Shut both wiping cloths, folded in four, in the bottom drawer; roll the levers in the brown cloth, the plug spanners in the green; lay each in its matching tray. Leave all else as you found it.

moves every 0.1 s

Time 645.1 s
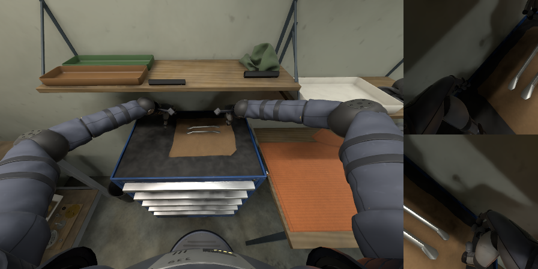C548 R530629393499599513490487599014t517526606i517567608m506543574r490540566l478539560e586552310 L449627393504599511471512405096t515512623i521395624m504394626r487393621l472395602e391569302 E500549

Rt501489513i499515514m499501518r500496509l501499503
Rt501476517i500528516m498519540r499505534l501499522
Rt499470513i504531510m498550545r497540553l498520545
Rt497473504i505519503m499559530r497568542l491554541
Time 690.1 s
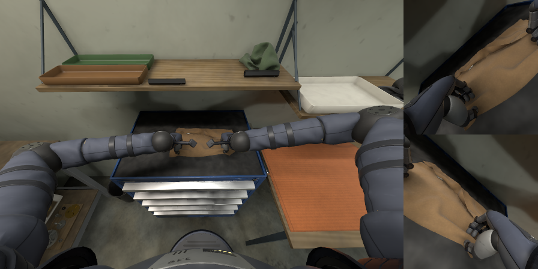C548 R522636348499600501494499600012t516536622i521563624m504564624r488562622l472563609e595553305 L466636347500600500494500400018t516466622i521434624m504433624r487435622l473433609e387575297 E500549

R500504499t500504499i500497499m500498499r500498500l501498500 Li500503500m500502500r500502500l500502500
Rm500499500 L499505498t500499500
R500504499i500498500m500499500l500499500 Lt500499500l500502500
Lt500498500i500503499m500501500r500501500l500502500
R501505499i500498500r500499500 Lm500502500r500502500
Rt500501500m500499500l500499500 L499506499
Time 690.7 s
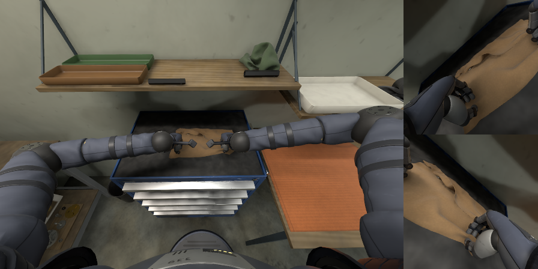C548 R522636348499600502494498600008t516539622i521561624m504562624r488560622l473562609e595553305 L466636347500600500494500400013t516464622i521437624m504436624r487438622l472436609e387575297 E500549

Ri500498500 Lt500499500i500502500l500501500
Lr500501500
Rt500501500r500499500l500499500 Lt500498500
Ri500498500m500499500 Li500502500m500501501r500501500l500501500
hold
Rt500501500 Li500502500r500501500l500501500
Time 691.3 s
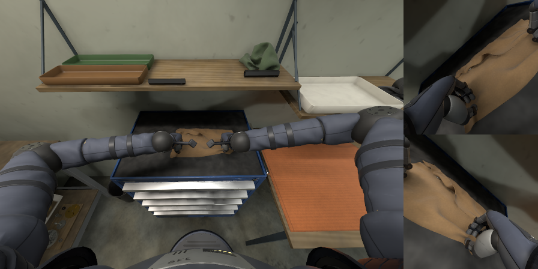C548 R522636348499600502494498600006t516539622i521560624m504561624r488558622l472560609e595553305 L466636347500600500494500400009t516463622i521438624m504438624r487440622l472438609e387576297 E500549

Rt500502500i500498500r500499500 Lt500498500i500503500r500501500l500501500
R500505498l500499500 Lr500501500l500501500
Rm500499501 Lm500501500r500501500l500501500
Ri500497499r500499500l500499500 Lt500498500i500503500r500502500l500502500
Rt500502499m500498500l500499500
Ri500497500r500499500l500499500 Lm500501501
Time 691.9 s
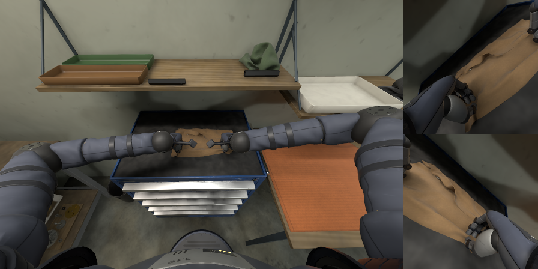C548 R522636348499600502494498600003t516541622i521559624m504559624r488557622l472558609e595553305 L466636347500600500494500400005t516460622i521441624m504440624r487443622l472441609e387576297 E500549

Lt500498499i500502499m500502500r500502500l500501500
Ll500502500
Rt500502500r500499500l500499500 Lt500498500i500502500
hold
Ri500498499m500499500
Rr500499500 Lt500499500i500502500m500501501r500501500
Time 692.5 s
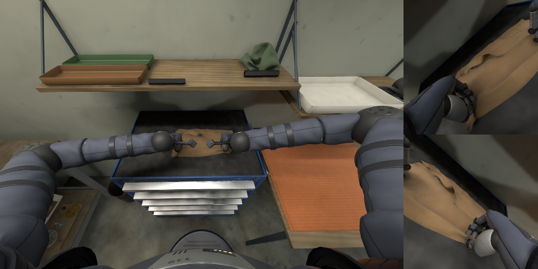C548 R522636348499600502494498600001t516542622i521557624m504558624r488556622l472557609e595553305 L466636347500600500494500400000t516458622i521443624m504442624r487444622l472443609e387576297 E500549

R501505499t501506498i500496499m500498500l500499500 L499505498t500495498i500504499m500502500l500501500
R501504499t501512495i499492498m500497499 L499504498t501488495i500508498m500504499r500502500
Rt501513495m500497499 Lt501488495l500502500
R501503499i499491497m500496499r500499500 Lm500503499
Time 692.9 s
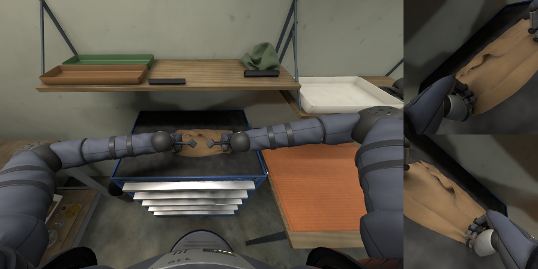C548 R522636348499600502494498600000t516542622i520557624m504557624r488555622l472556609e595553305 L466636347500600499494499400000t515453620i521446624m504445623r487446622l472444609e387576297 E500549

R501503499t502513495i500491497 Li499507498r500501500
Rr500499500l500499500 L500503499t502492497r500501500l501501500
Rt502514495i500490497r500499500 Lt502491496i499508497m500502500
Rm500496499 Lr500501500l500501500
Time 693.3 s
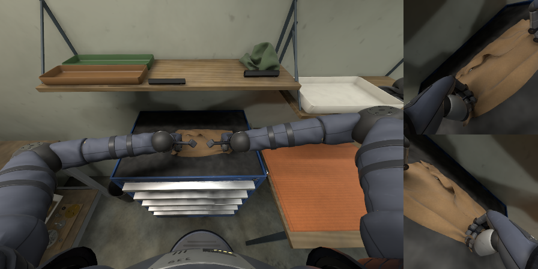C548 R522636348499600501494499600000t516543623i521557625m504556625r488554622l472555609e595553305 L466636347500600499494499400000t515453620i521445624m504446624r487447622l473445609e387575297 E500549

Rt501514494r500499500l500499500 Lm500503499r500501500l500501500
R500503499t501515493i499489496m500495498r500498500l500498500 Lt502490496i499509497
Lr500501500
Ll500501500
Lt503490496r500501500
hold
Rt502515494
L500500500500500500500
L499498500
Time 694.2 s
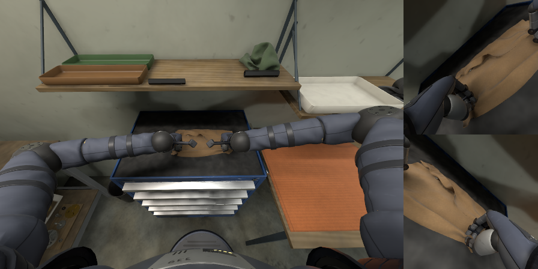C548 R522636347499600501494499600000t516542623i521557625m504556625r488552622l472553609e595553305 L466635346500600499494499400000t514452621i520445625m504447623r487449622l472447609e387575297 E500549

L498496500i500510496m500503499
L498494500501499501500
L498493500502499501500
L499496500501500500500r500501500l500501500
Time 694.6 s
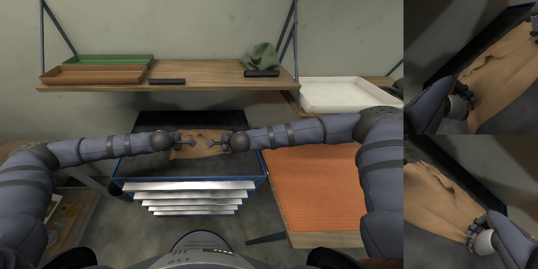C548 R522636347499600501494499600000t516542623i521557625m504556625r488552622l472553609e595553305 L465633346500600501495501400000t515452621i521445625m504447624r487449622l472447609e387575297 E500549

Lt500509504i500499501m500498502
R500500500500500500500 L500501500500500500500t500505504i500503501m500502502r500504500l500504500
Li500504500r500501500l500502500
Lt501497499i500504498m500502499r500499500l500499500
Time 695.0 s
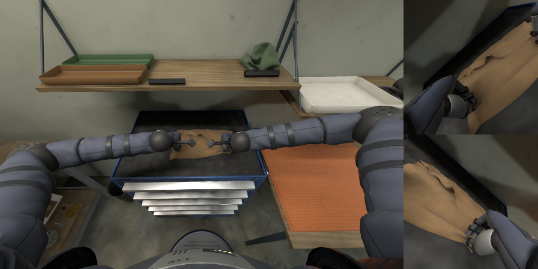C548 R522635347499600501494499600000t516543623i521557625m504555625r488552622l472553609e595553305 L465633346500600501495501400000t514458625i521447626m504448626r487452622l472450609e386575296 E500549

Lt502486495i499509497m501504498
Lt503479491i499512495m501506497r500498500
L501499500t503482492i499510496m501504498r500497500l500497501
L502498500t502498498i499499499m500494500r500492500l499492501
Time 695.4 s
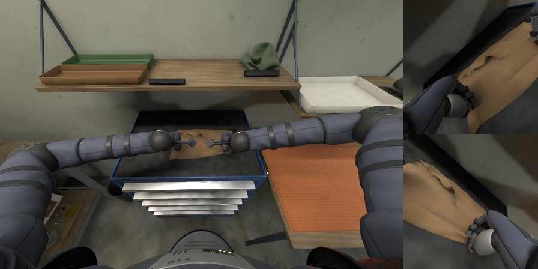C548 R522635347499600501494499600000t516543623i521557625m504555624r488552622l472553609e595553305 L465633346500600501495501400000t514454623i522447626m504449625r487448622l472446610e387575296 E500549

L503497500t501518501i500486500m500486501r500480501l500486501
Lt501522502i500483500m500483501r500478500l501484500
Lt500523502i500484500m500487500r500486499l501488500
Li499490500m500490500r500494499l501492499
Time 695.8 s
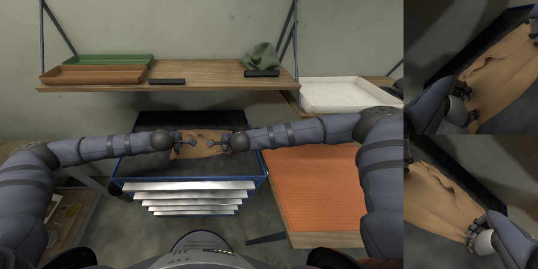C548 R522635347499600501494499600000t516543623i521557625m504555624r488552622l472553609e595553305 L466632346500600501495501400031t515476625i521430625m504431625r487427621l472429610e387574297 E500549

Ll500494499
Li500498500
hold
L499501500
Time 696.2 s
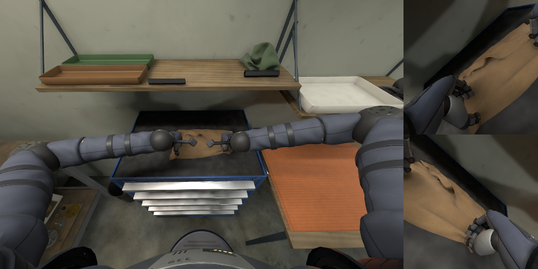C548 R522635347499600501494499600000t516543623i521557625m504555624r488552622l472553609e595553305 L466632346500600501495501400038t515480625i521427625m504427626r487426621l472424609e387574297 E500549

L499504500
L499506500
L500506499
L500505499
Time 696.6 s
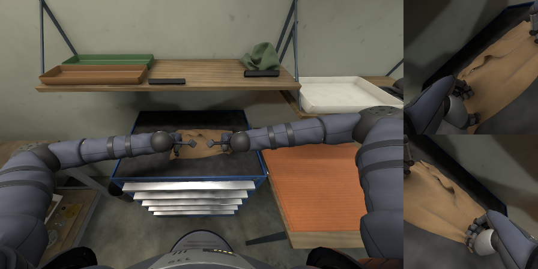C548 R522635347499600501494499600000t516543623i521557625m504555624r488552622l472553609e595553305 L465634346500600501495501400038t515480625i521427625m504427626r487426621l472424609e387575296 E500549

L500503499501500500500
hold
hold
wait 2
L500502500
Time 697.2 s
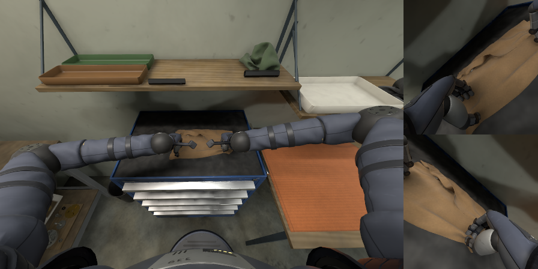C548 R522635347499600501494499600000t516543623i521557625m504555624r488552622l472553609e595553305 L465635346500600502495502400038t515480625i521427625m504427626r487426621l472424609e387576296 E500549

L500504500
L500505500
hold
L499505500
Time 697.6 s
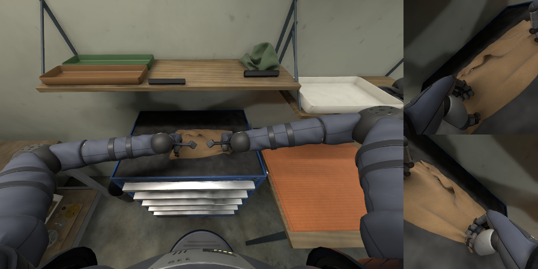C548 R522636347499600501494499600000t516543623i521557625m504555625r488552622l472553609e595553305 L465635346500600502495502400038t514480625i521427625m504427626r487426621l472424609e387576296 E500549

Lt501500500
hold
L499504500500500500500
Lt501499500
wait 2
Lt501495500i500505500m500506500r500505500l500506500
hold
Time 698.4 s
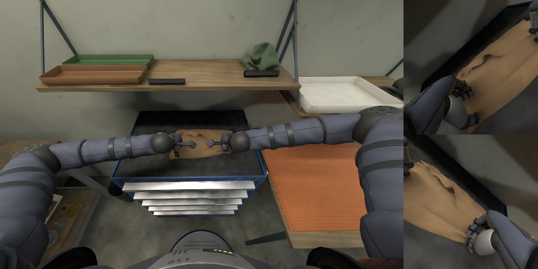C548 R522635347499600501494499600000t516543623i521557625m504555625r488552622l472553609e595553305 L465635346500600501495501400034t515479624i521429625m504430626r487428621l472427609e387576296 E500549

L499505501i500505500m500506500r500505500l500505500
Lt500495500i500505500m500506500r500505500l500505500
Li500505500m500506500r500505500l500505500
L499504500t500495500i500505500m500506500r500505500l500505500
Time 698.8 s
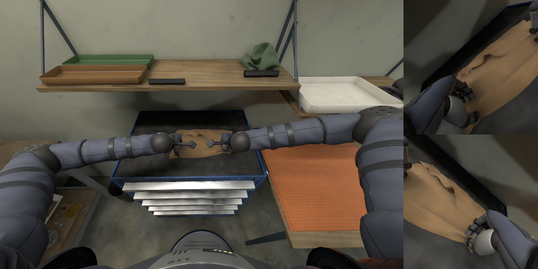C548 R522635347499600501494498600000t516543623i521557625m504555625r488552622l472553609e595553305 L465635346500600501495501400024t514476624i521436625m504437626r487435621l472434609e387576296 E500549

Lt501495500i500505500m500506500r500505500l500505500
Lt501495500i500505500m500506499r500505500l500505500
L499505500t501494500i500506500m500506499r500505500l501505500
Lt500494500i500506500m500506500r500505500l501505500
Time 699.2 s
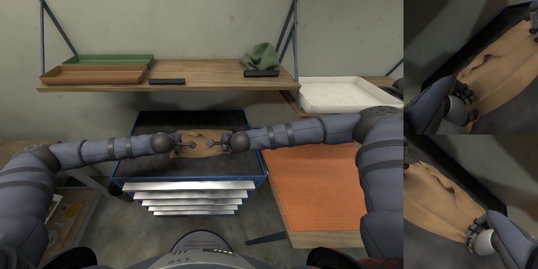C548 R522635347499600501494499600000t516543623i521557625m504555625r488552622l472553609e595553305 L465635346500600502495502400013t515471625i521442626m504444625r487441622l472440609e387576296 E500549

Lt501494500i500506500m500505500r500505500l500505500
L500504501t501494500i500506500m500505500r500505500l500505500
Lt501494500i500507500m500506500r500505500l500505500
L499505500t500494500i500507499m500505500r500505500l500505500
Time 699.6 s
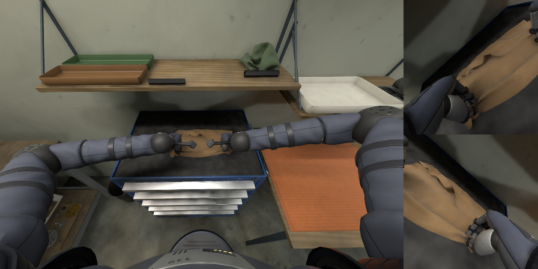C548 R522635347499600501494499600000t516543623i521557625m504555624r488552622l472553609e595553305 L465635346500600502495502400001t515465625i521448626m504450626r487447622l472446609e387576296 E500549

Lt500494499i500506498m500504499r500505500l500505500
Lt501493498r500505500l500504500
L499505500t501489497i499507498m500504498
Lt501486496i499508497m500504498
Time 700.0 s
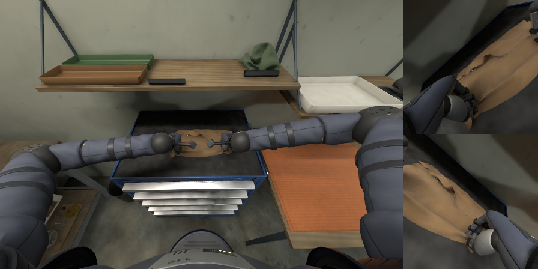C548 R522635347499600501494499600000t516543623i521557625m504555624r488552622l472553609e595553305 L465635346500600502495502400000t515465625i522450625m504451626r487452622l472451609e387576296 E500549

hold
Li499507497m500505498
hold
Lt502481493i498509496m501506497
L499504499t503475490i498512495m501508496
Lt503474490
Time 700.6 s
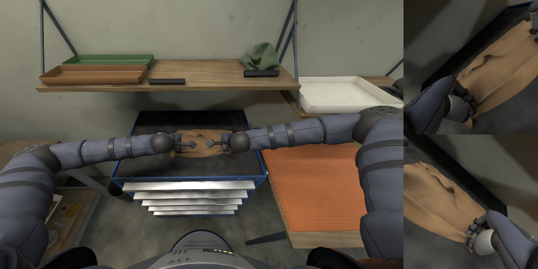C548 R522635347499600501494499600000t516543623i521557625m504555624r488552622l472553609e595553305 L465635346500600502495502400000t514465625i520452625m503451626r487453622l472451609e387576296 E500549

L499503499i499513494
hold
Li499514494
L499503500
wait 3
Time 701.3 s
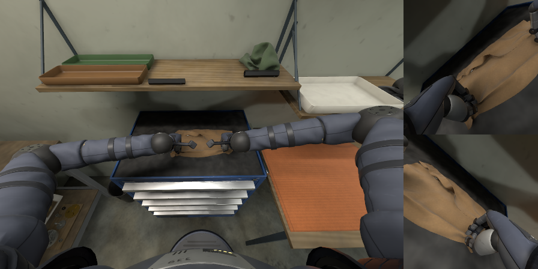C548 R522635347499600501494499600000t516543623i521557625m504555624r488552622l472553609e595553305 L465635346500600502495502400000t514464625i521451625m503452626r487453622l472451609e387576296 E500549

R500498501 L499501500
R499496501 L499498500
R499493501501500500500 L499495500
R499491501 L499491501501500500500
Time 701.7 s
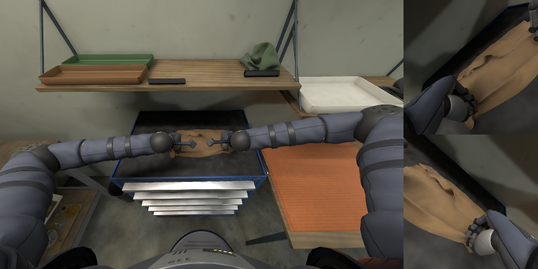C548 R522633347499600502494498600000t516543623i521557625m504555624r488552622l472553609e595552304 L465634346500600502495502400000t514464625i521451625m503452626r487453622l472451609e387576296 E500549

R500490502502500500500 L499488501
R500490502 L500488502502501500500
R500489503502500500500 L500489504
R500488505 L499490505502500499500
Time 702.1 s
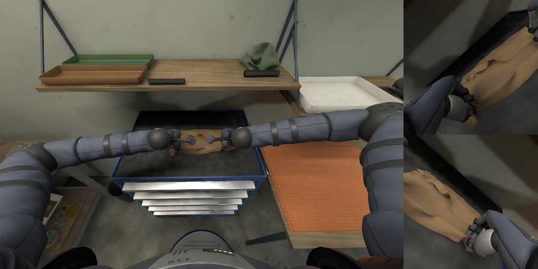C548 R521629349499600505494495600000t516543623i521557625m504555624r488552622l472553609e596550304 L465629348500600504494504400000t514464625i521451625m503452626r487453622l472451609e386574296 E500549

R500490506502500500500 L499492506
R501492505 L499493506502500500500
R501494504501500500500 L500494505
R501496504 L500495504
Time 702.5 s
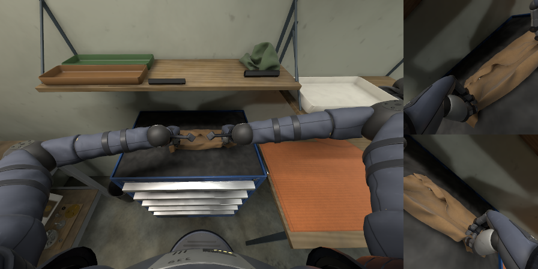C548 R522625351499600506494493600000t516543623i521557625m504555624r488552622l472553609e597549304 L465626350500600506494506400000t514464625i521451625m503452626r487453622l472451609e386573296 E500549

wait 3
L500500500
hold
hold
R500497503501500500500e498496501 L500497502501500500500
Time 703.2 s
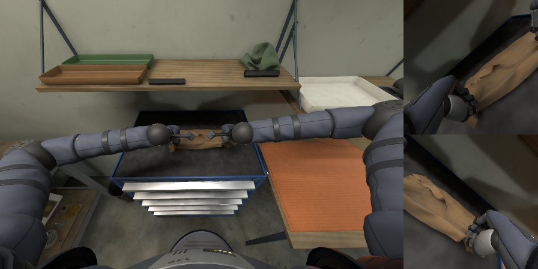C548 R522625352499600507494493600000t516543623i521557625m504555624r488552622l472553609e597548304 L465626350500600506495506400000t514464625i521451625m503452626r487453622l472451609e386573297 E500549

R501494506e497495501 L499494504
R501492509501500500500e500494500 L499491508501500500500
R501491511502500500500e500495500 L499489511502499500500
R501490515 L500489514
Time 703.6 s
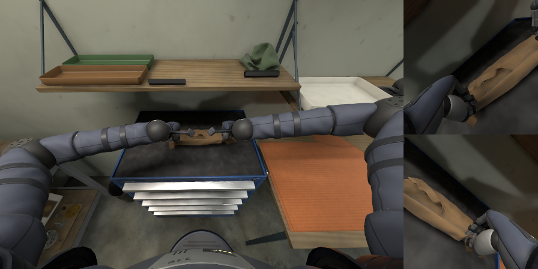C548 R522622355499600509494491599000t516543623i521557625m504555624r488552622l472553609e596546304 L464622354500600509495509400000t514464625i521451625m503452626r487453622l472451609e386571297 E500549

R501491517502500500500 L500491515502500500500
R501492518 L499492517
R500494518 L499494519501500500500
R500495518 L499495520501500500500e505494506
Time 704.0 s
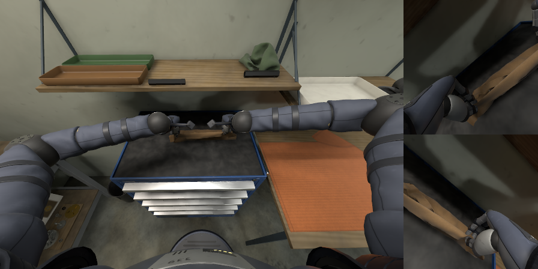C548 R523619362499599510494490599000t516543623i521557625m504555624r488552622l472553609e595545305 L464619360500599510495510401000t514464625i521451625m503452626r487453622l472451609e388570299 E500549

R501496519501500500500 L499496519501500500500
R501497519 L499497519
R501499519e491497505 L499498520
R501501519499500500500 L499501519499500500500
